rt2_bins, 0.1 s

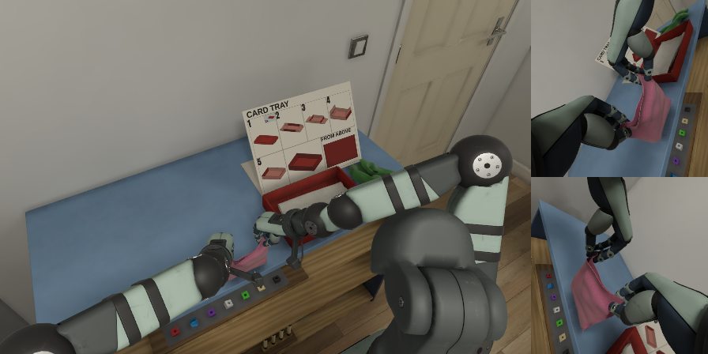R 438 -34 203, 13 8 -99, 86 49 15, 0, tips 13 37 102, 16 49 105, 3 49 105, -11 43 102. L 437 64 203, 13 -6 -99, -89 44 -15, 0, tips 13 -33 103, 20 -44 105, 3 -44 105, -11 -39 102. Base. Camera 8 190 911, 63 -33 -71, -46 -89 0

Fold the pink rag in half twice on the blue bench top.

0 127 128 134 127 129 128 255 128 128 128 128 128 128 128 128 128 128 128 128 127 128 134 128 130 128 255 128 128 128 128 128 128 128 128 128 128 128 128 128 128 128
